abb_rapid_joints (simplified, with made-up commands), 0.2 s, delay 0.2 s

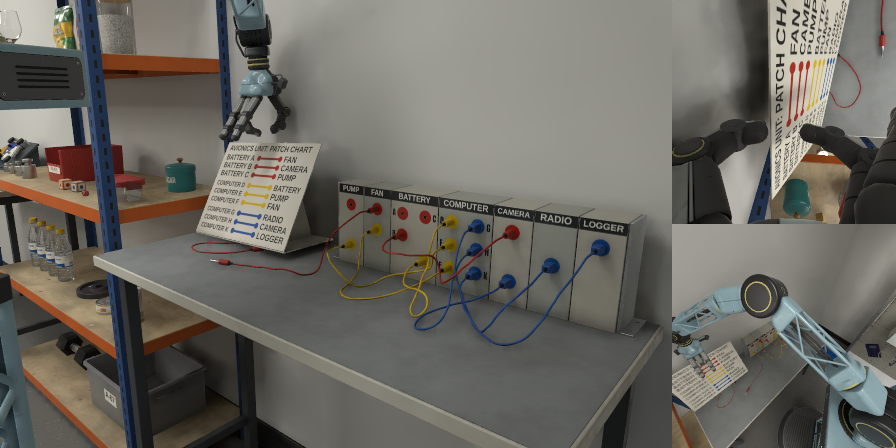R joints 19 60 31 71 143 -54 46, 913 -42 304, 8 -4 -100, -89 45 -9, 36, tips 0 -30 158, 30 124 157, 0 29 160, -30 122 159. Torso joints 791. Base. Camera -469 -713 412, 92 31 -24, 32 -95 -1
MoveAbsJ [19.0,60.3,31.5,70.9,143.1,-54.0,45.8], v10, fine, tool0;
g_MoveTo 35.6;
Set_thumb [0.0,-30.3,158.0];
Set_index [30.3,124.2,157.2];
Set_middle [0.0,28.6,160.4];
Set_ring [-30.3,122.4,159.1];
Set_torso [791.1];
Set_base [0.0,0.0,0.0];

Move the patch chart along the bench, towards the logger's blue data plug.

MoveAbsJ [18.7,62.9,31.0,70.1,141.9,-52.2,45.7], v150, fine, tool0;
g_MoveTo 33.6;
Set_thumb [0.0,-29.3,158.0];
Set_index [30.3,124.4,157.1];
Set_middle [0.0,27.6,160.4];
Set_ring [-30.3,125.9,155.6];
